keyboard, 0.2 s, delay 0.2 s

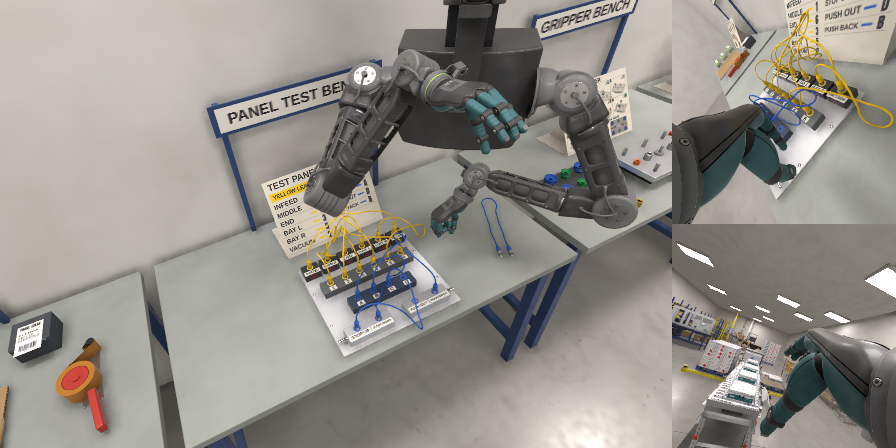R 244 371 586, 46 65 -61, 12 -72 -68, 96, tips 15 -12 123, 21 106 124, 4 106 125, -13 107 122. L 278 939 943, 13 99 -10, 98 -11 18, 15, tips 15 -26 124, 15 -67 125, 7 -43 74, -10 -40 66. Base. Camera 1109, -6 68 73, 100 9 0

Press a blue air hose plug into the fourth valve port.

L> d32 f12 w15 k8 e3 x1
